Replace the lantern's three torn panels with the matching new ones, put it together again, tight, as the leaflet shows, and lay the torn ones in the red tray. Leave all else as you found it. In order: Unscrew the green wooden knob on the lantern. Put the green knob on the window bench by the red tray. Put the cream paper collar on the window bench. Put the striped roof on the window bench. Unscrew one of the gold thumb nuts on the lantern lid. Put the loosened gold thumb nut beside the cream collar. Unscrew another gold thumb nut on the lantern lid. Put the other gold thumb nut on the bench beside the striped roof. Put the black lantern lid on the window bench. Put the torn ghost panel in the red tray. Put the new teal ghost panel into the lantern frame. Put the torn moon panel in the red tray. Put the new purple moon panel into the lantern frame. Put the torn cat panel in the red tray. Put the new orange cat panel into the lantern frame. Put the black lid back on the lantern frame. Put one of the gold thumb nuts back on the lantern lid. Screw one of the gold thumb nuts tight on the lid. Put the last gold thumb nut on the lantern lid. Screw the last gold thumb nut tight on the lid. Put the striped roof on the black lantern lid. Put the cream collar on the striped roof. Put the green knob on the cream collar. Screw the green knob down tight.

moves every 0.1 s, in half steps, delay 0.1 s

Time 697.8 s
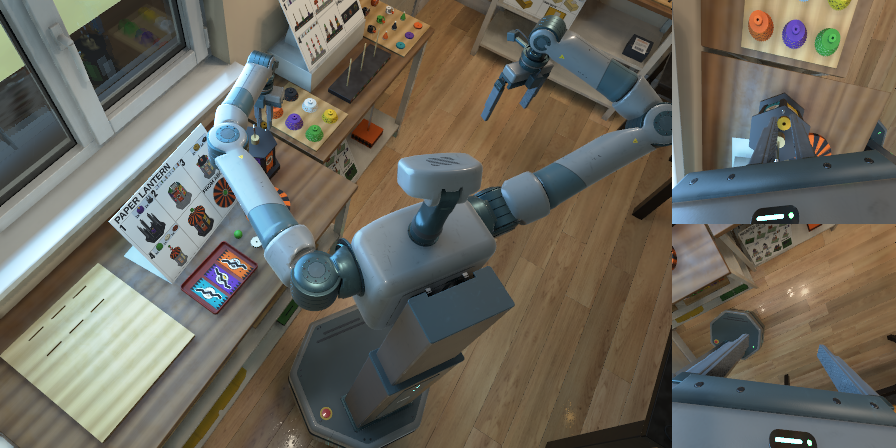C560 R646754497500600500591500542128e711705446 L469824531500600499598500480023e455750447

hold
hold
L502504504
L502512513
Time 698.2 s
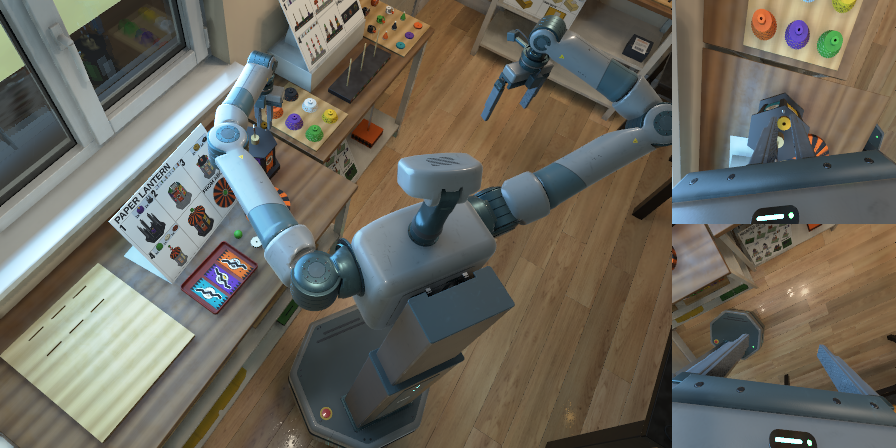C560 R646754497500600500591500542128e711705446 L469824531500600499598500482023e455750447

L504518514
L504520511502500501500
L502518504
L500514500
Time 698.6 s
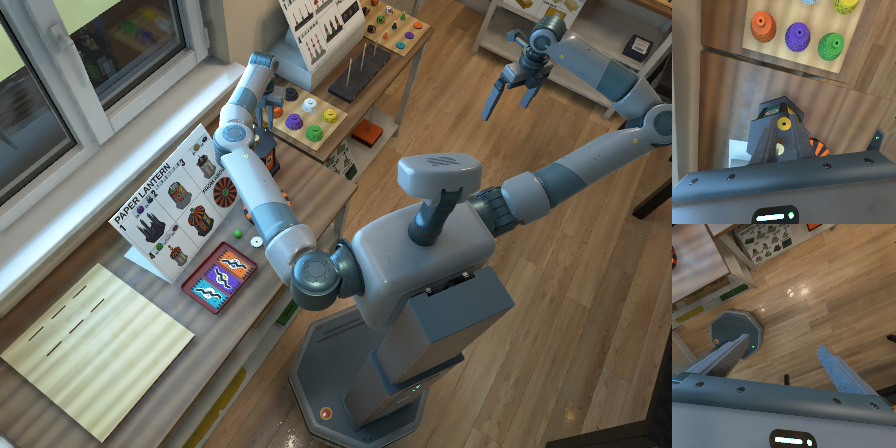C560 R646754497500600500591500542128e711705446 L470827534500600499598500482023e458752449

L500514497
L498514496
hold
L500506497
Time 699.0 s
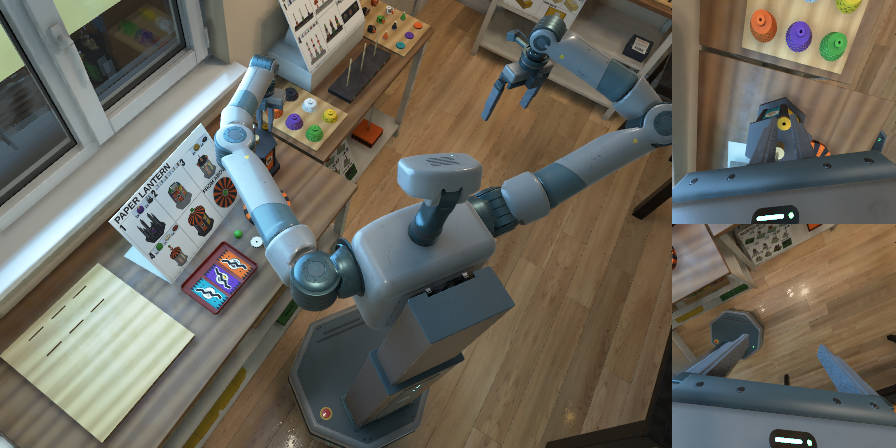C560 R646754497500600500591500542128e711705446 L470830534499600499598500482023e459753450

hold
hold
hold
L500502497
L500506497
